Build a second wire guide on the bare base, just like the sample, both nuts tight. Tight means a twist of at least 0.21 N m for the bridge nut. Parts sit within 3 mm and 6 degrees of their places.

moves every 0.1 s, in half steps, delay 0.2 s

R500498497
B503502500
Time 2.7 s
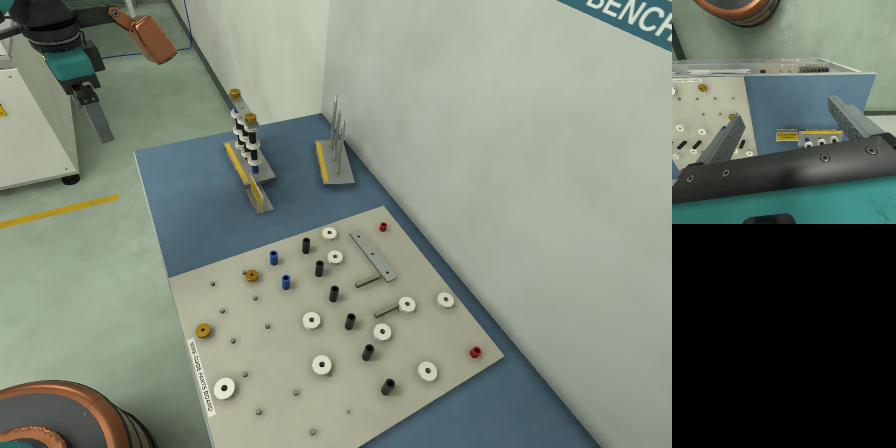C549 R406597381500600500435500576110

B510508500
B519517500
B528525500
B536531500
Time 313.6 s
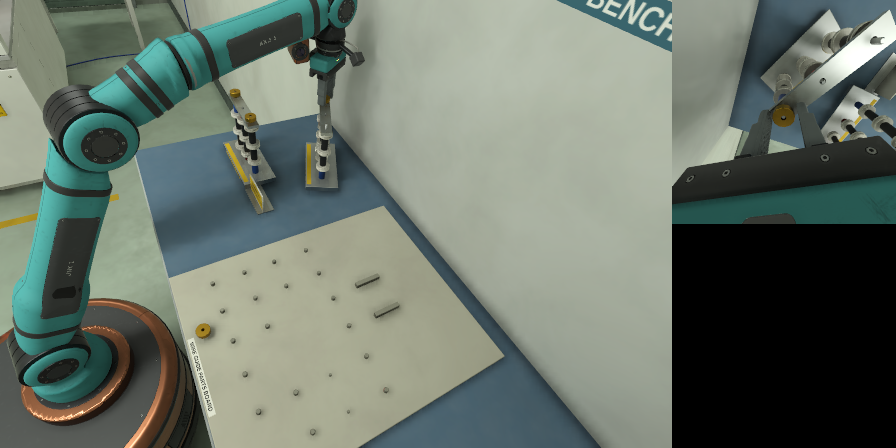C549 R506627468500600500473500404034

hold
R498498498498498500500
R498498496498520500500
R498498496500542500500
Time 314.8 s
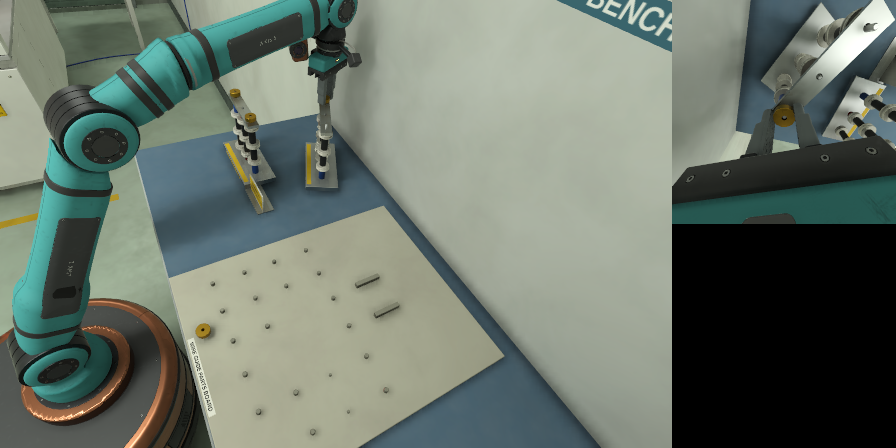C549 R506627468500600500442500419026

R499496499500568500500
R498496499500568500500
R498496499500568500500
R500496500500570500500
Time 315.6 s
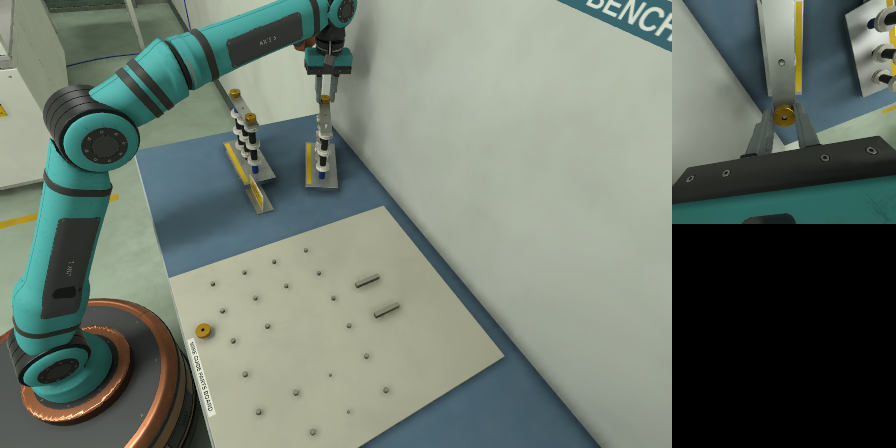C549 R506627468500600500401500486026

R500496500500554500500
R500498500500542500500
R498498498500484500500
hold
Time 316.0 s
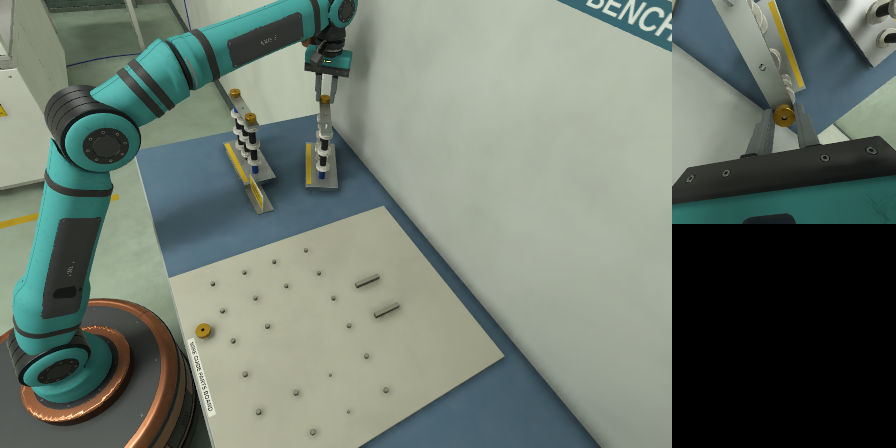C549 R506627468500600500401500515026

hold
hold
hold
R500498498502506500500
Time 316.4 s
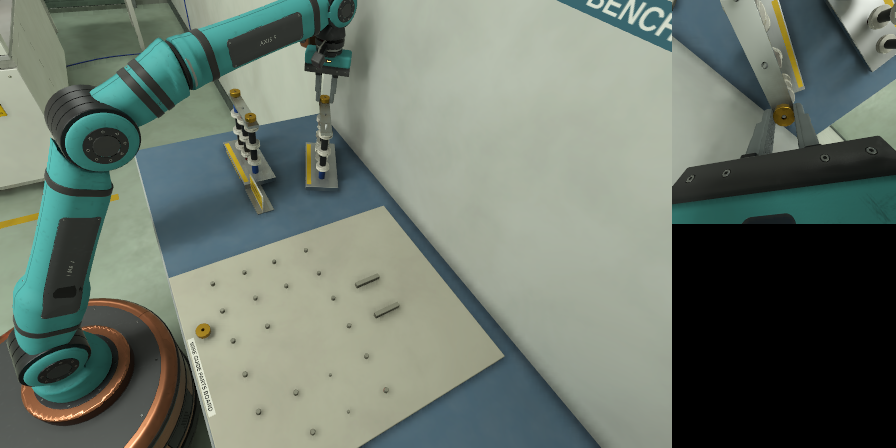C549 R505628468500600500400500507025

R500498498502516498500
R500498498502526498500
R500498498502532498500
R500498498500532500500
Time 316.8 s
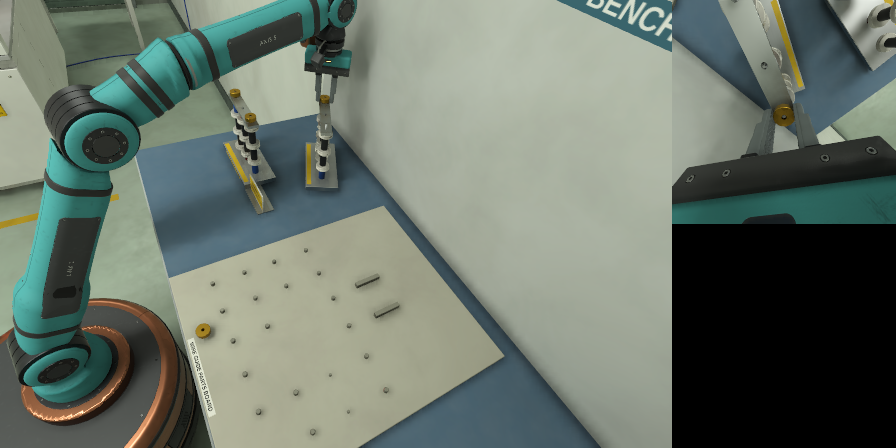C549 R505628468500600500401500512025

R500498498500532500500
hold
hold
R499498498500508500500
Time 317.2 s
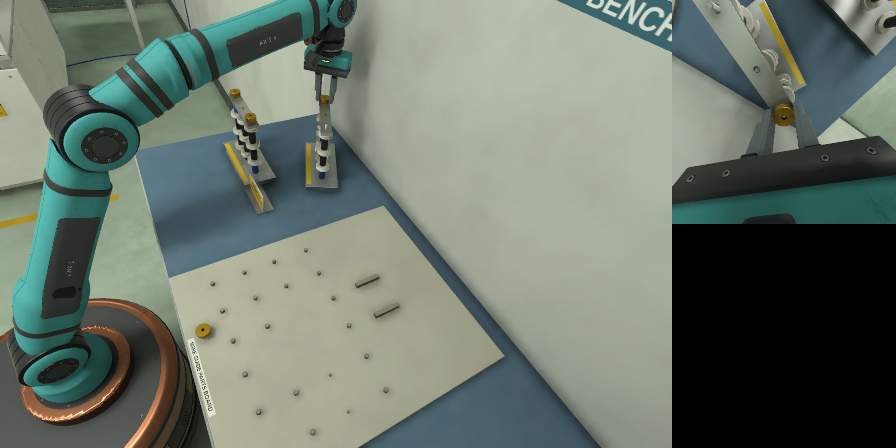C549 R505628468500600500404500526025

hold
hold
hold
R501496498500504500511
hold
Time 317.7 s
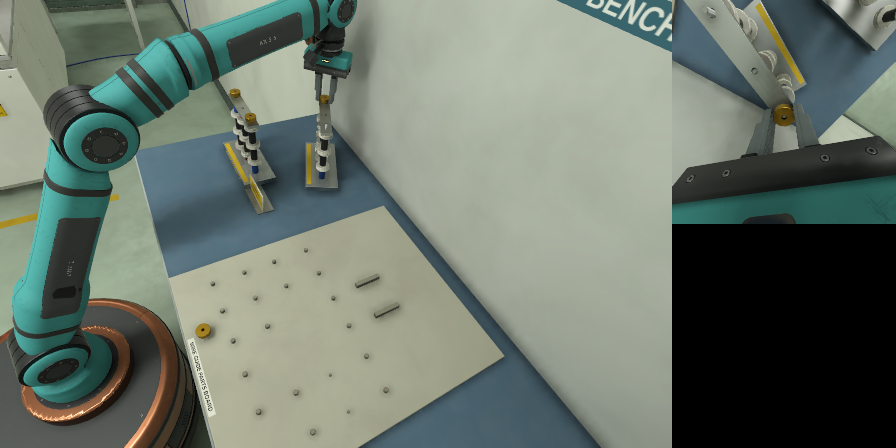C549 R505628468500600500404500528025

hold
hold
hold
R497498499
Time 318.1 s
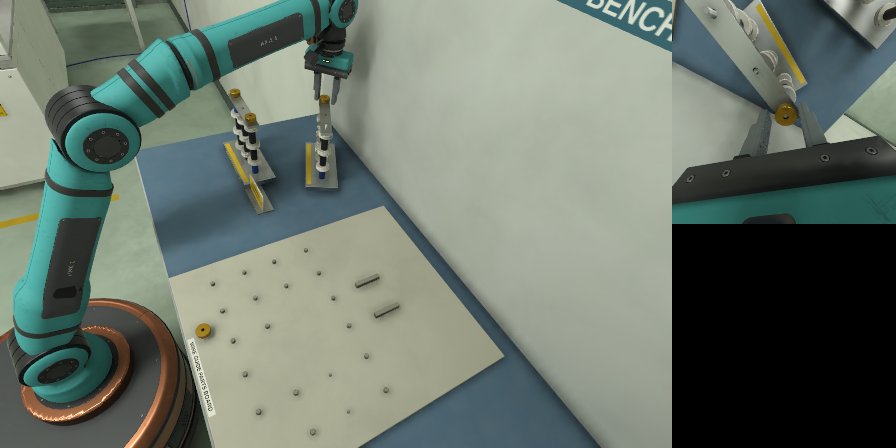C549 R506627468500600500404500529036

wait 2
R497484497
R496470493
R490456476500498500500
R482454451499494498500
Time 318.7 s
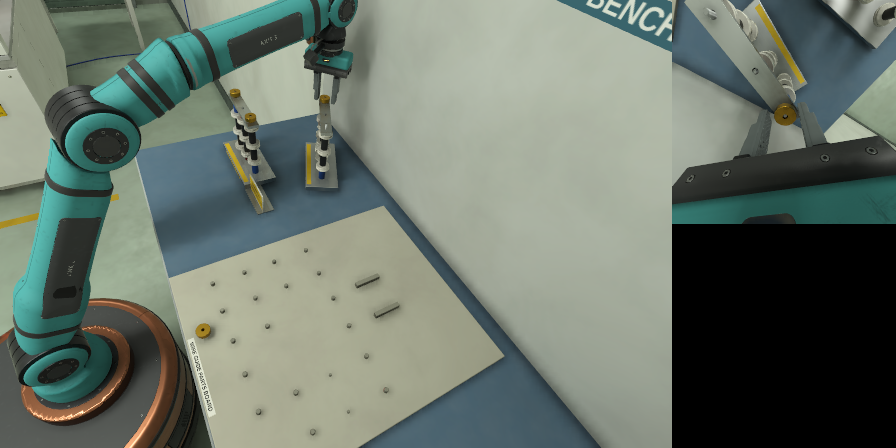C549 R506627468500600500405500530036

R468462416501492497500
R458476387502488499500
R450488367500486500500
R450496358500484500500
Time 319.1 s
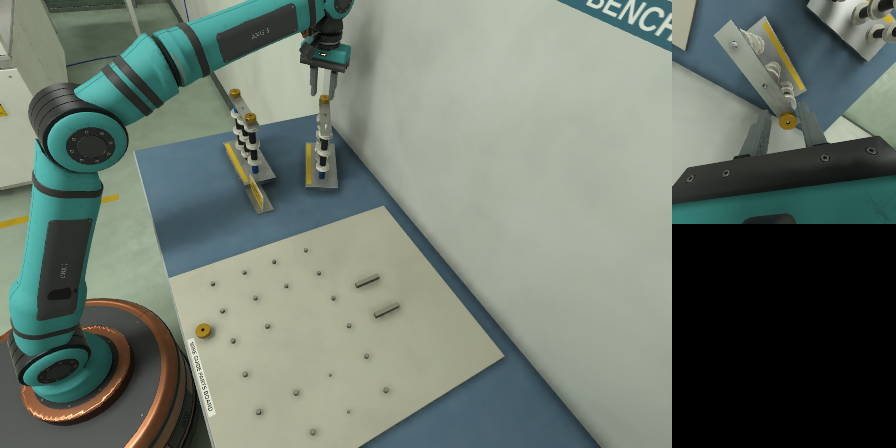C549 R502620458500600500403500526036

R448498356500484500500
R446498356500484500500
R445498355500486500500
R446498356498486500500
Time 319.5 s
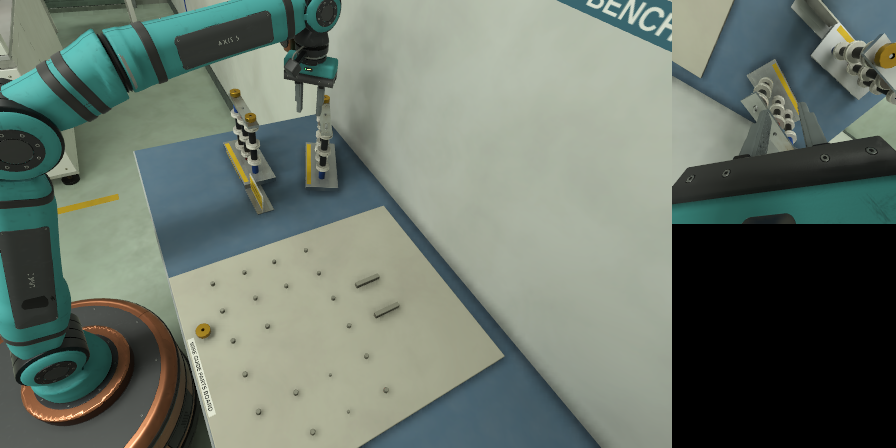C549 R495620438500600501402500518036

R447502355498486500500
R447508356498484500500
R446514356498484500500
R445522357498484500500
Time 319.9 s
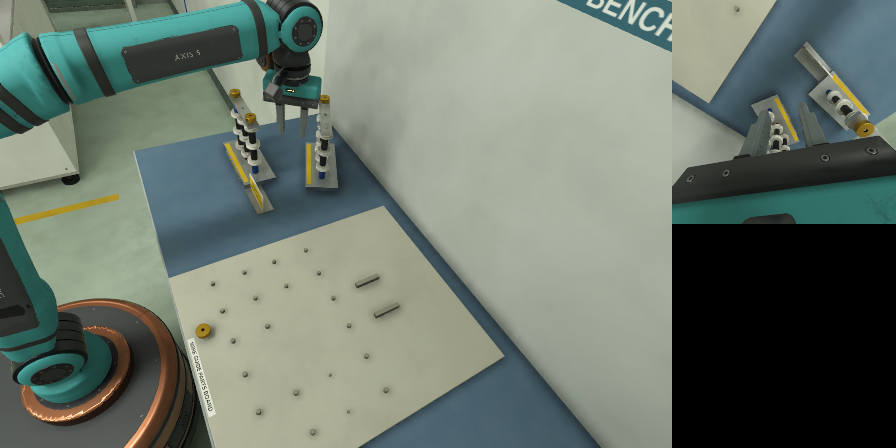C549 R486621412500600501400500509036

R446528358500484500500
R447536361500484500500
R449542364500484500500
R449548365498486500500
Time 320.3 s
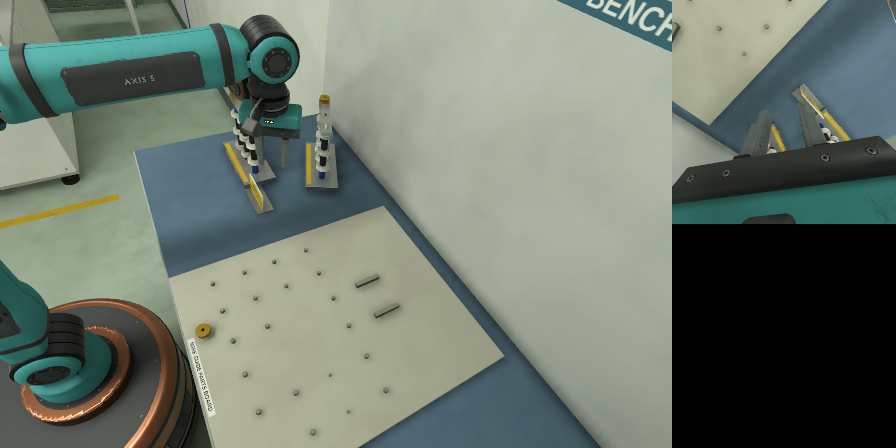C549 R479624392500600501400500501036

R451554367498486500500
R450558368498486500500
R451562369498484500500
R450564370498484500500
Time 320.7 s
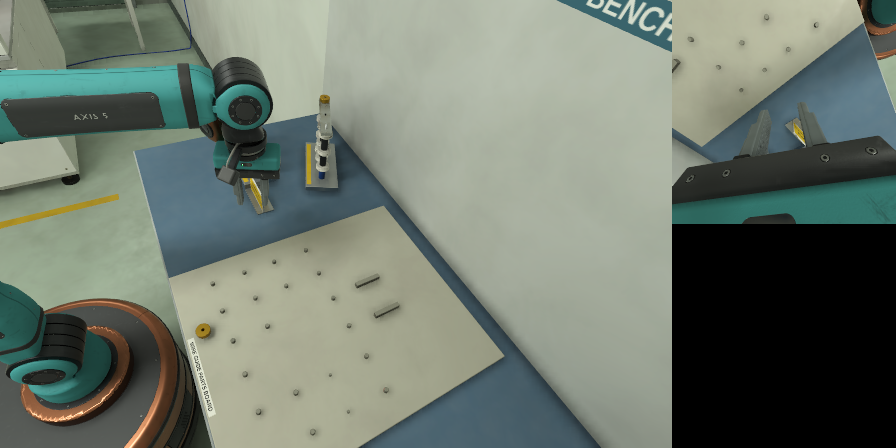C549 R470634368500600501400500492036

R451564368498484500500
R452564369498486500500
R452566371498486500500
R454566374498488500503
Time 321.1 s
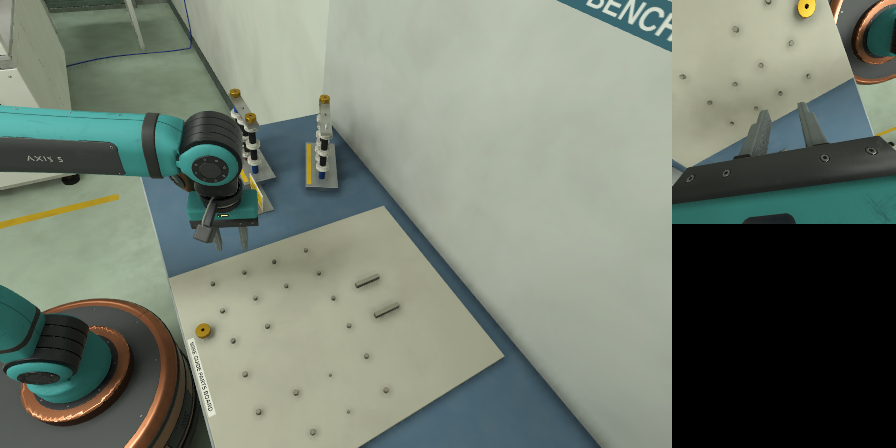C549 R463643350500600501401500484036

R458566384498490501500
R461564395498492501500
R470556420498494501500
R478542443
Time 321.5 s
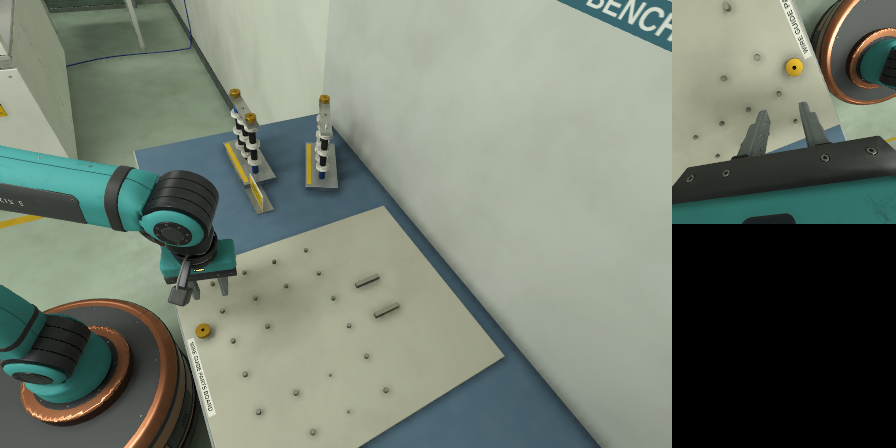C549 R456655329500600501403500477039

R488524467
hold
hold
hold
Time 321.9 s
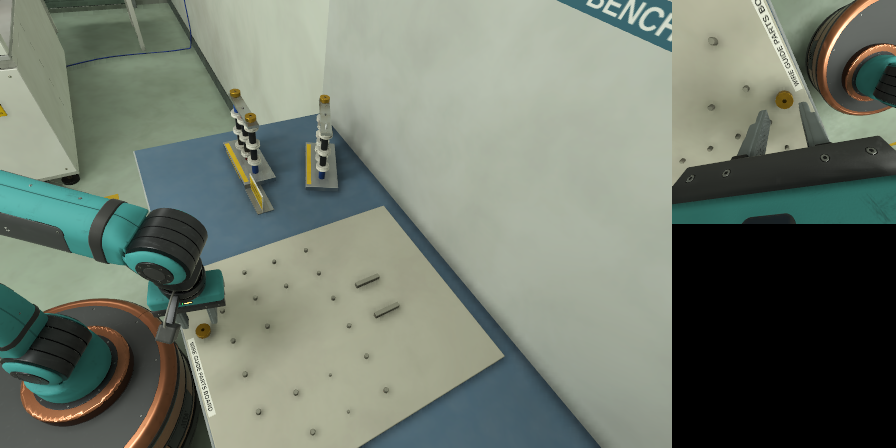C549 R453660322500600501403500475039

hold
R498506499
R498518499
R498536499
R498548499
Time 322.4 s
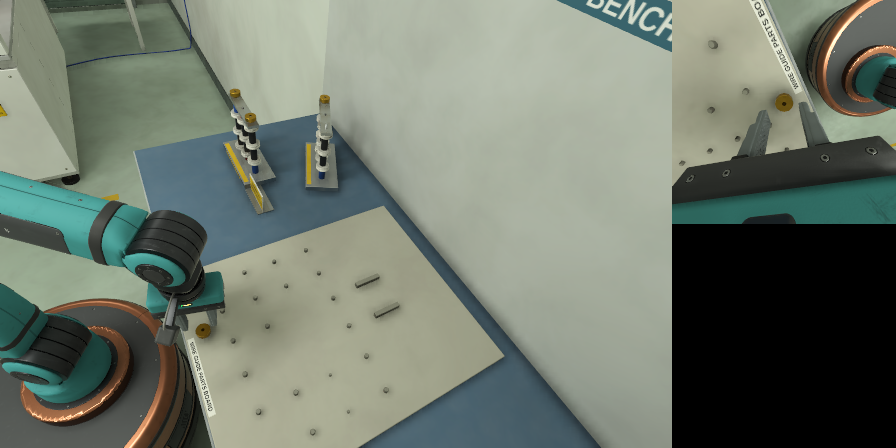C549 R453661321500600500403500476039

R498546499
R498538499
R498526499
R498514499
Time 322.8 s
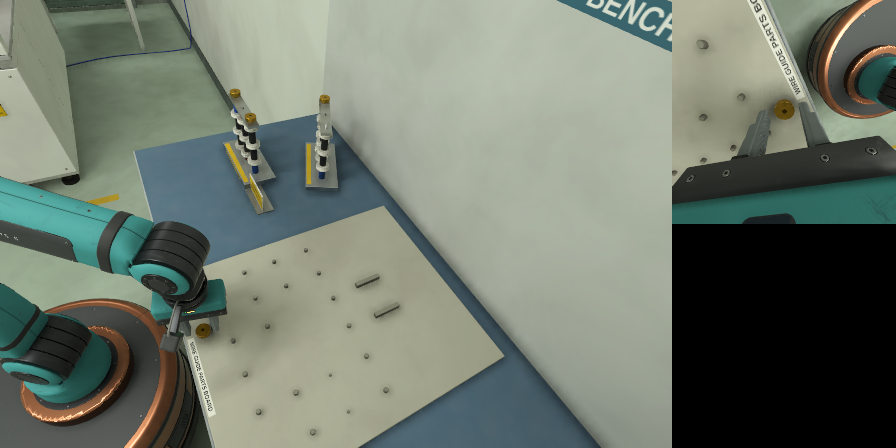C549 R453668321500600500403500476039

hold
R498502499
hold
R498500499500500500461
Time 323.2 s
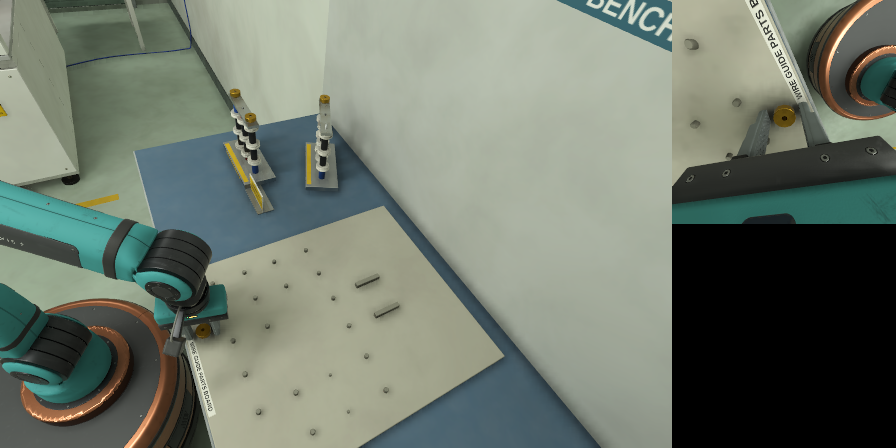C549 R453671321500600500403500476039

hold
hold
hold
hold
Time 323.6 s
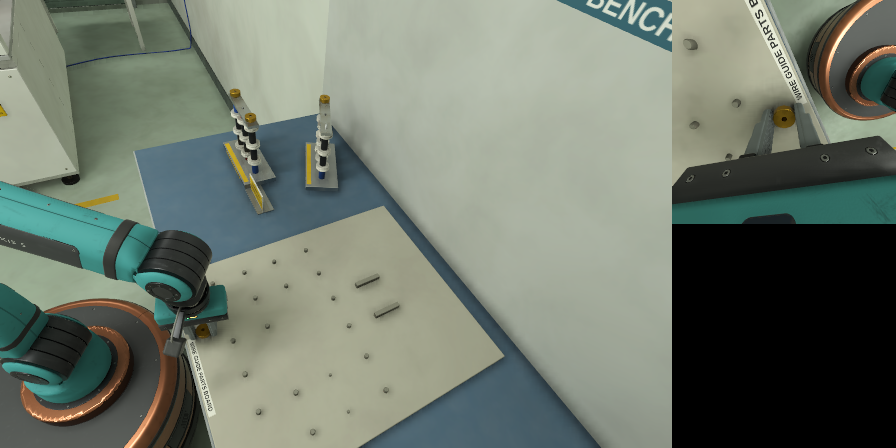C549 R453671321500600500403500476027

hold
R498484499
R499470504
R505446518501498498500
R515430537500494500500
R531426569500490500500
